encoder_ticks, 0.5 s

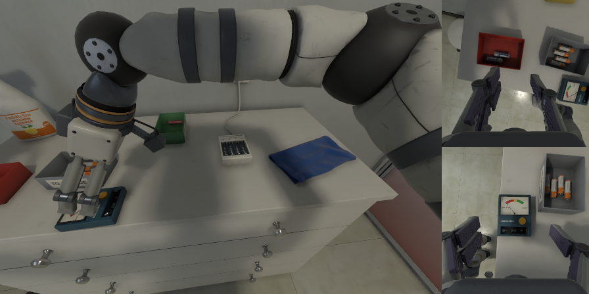R joints 133 -1 88 85 -66 -59 -8, 357 196 94, -2 50 -86, 100 4 0, 106. L joints 136 78 105 96 92 115 -150, 382 457 177, 26 4 -97, 21 -98 2, 49. Torso joints 380. Camera 148 -10 328, 76 -9 -65, -12 -99 0
3557,2036,3044,3018,1302,1377,1961,106,3597,2938,3247,3135,3097,3351,338,49,380

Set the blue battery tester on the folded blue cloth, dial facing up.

3556,2037,3044,3018,1301,1378,1961,106,3608,2937,3239,3083,3056,3366,301,49,380
